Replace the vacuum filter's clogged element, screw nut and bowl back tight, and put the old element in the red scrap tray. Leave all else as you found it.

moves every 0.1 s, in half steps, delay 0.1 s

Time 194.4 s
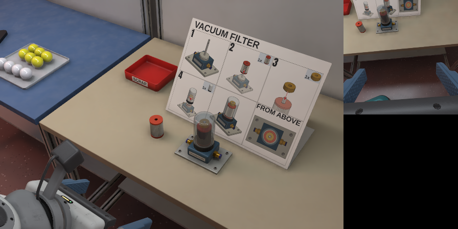C541 R476613328542568561581502442110e389531346

hold
hold
hold
R502502501499500502500
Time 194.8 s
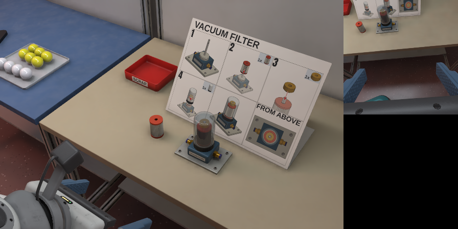C541 R476613328542568561581502442110e389531346

R510516513497502510500
R521534529494502521500
R533556549487506533500
R545570566481508541500
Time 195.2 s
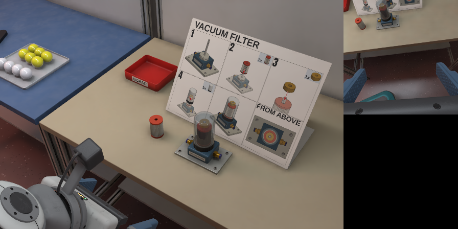C541 R479618332535573558580508441110e391531346

R551574581475512539500
R555570586471512531500
R556558587471512521500
R557550590473512512500
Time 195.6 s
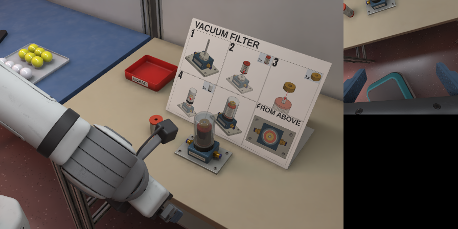C541 R490633348518589541572516432110e401533348

R556542597476512504500
R551534603478512498500
R545528611482510494500
R540526615486508489500
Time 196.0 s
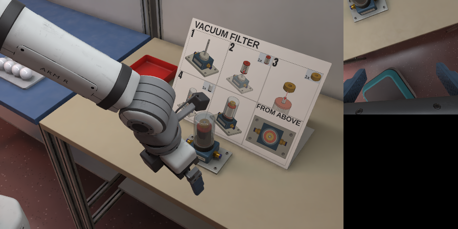C541 R501641369518596523565506424110e411535354

R534522620490506487500
R525518624494506485500
R519512626499504484500
R511510625502502484500
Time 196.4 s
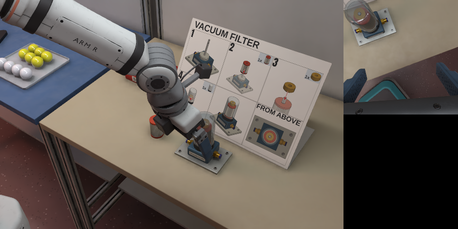C541 R507646394528595515562495421110e416537364

R505508618504500485500
R499508606504500488500
R497504579505500491500
R496502548505498494500
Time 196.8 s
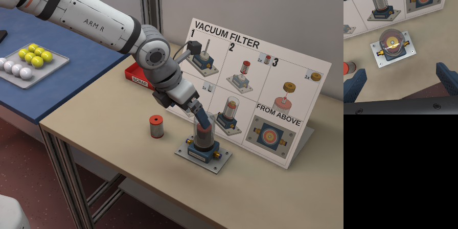C541 R508647417536592517561491421110e418540374

R497500520
hold
hold
hold
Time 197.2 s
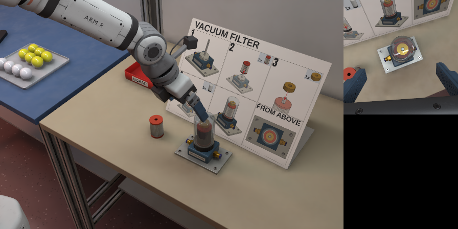C541 R507648422538591519561491421110e418540376

R516510505495500514462
R533520513485502529500
R548536520477500546500
R547546521474500553500
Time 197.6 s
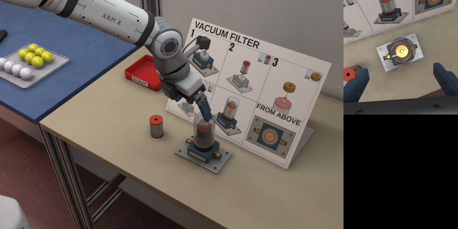C541 R512650423525596512562494421097e424544379

R536564515481500541500
R523578510487500523500
R508580503
R503574500499500502500
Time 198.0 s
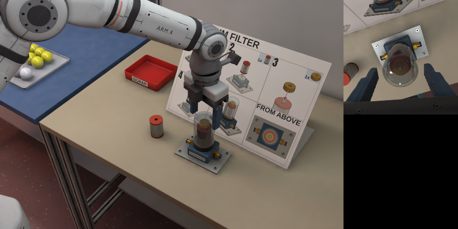C541 R519664426500600500563500422072e444561389

R501560498
R501544498
R500522500
hold
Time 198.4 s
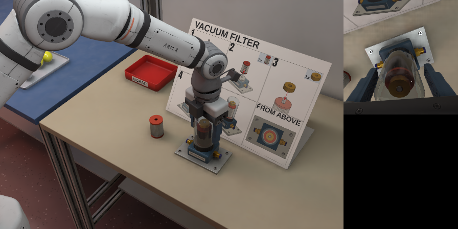C541 R519676426500600500563500422072e448567391

hold
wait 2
R500500500500500500460
R498500499500500500460
R498500499500500500460
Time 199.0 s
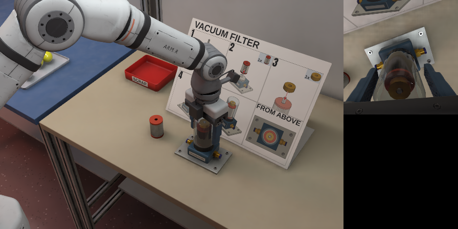C541 R519676426500600500563500422069e449568391

R500498500500500500460
R501498498500500500460
R501498498500500500490
R501498498500492500490
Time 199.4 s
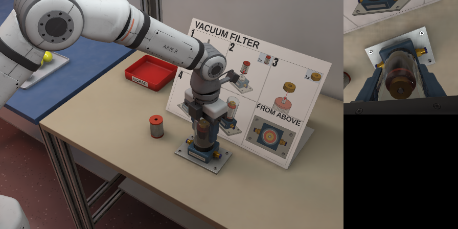C541 R518676427500600500563500422055e449568391

R501498498500450500490
R501498498500404500500
R501498498500378500500
R501498498500372500500
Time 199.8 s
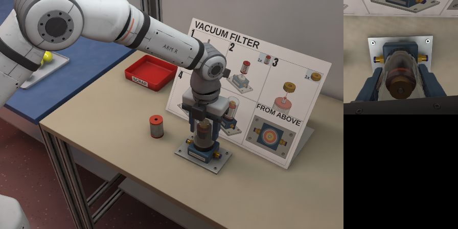C541 R518676427500600500590500456055e449568391

R501498498500372500500
R503498500500374500500
R503498500500374500500
R503498500500374500500
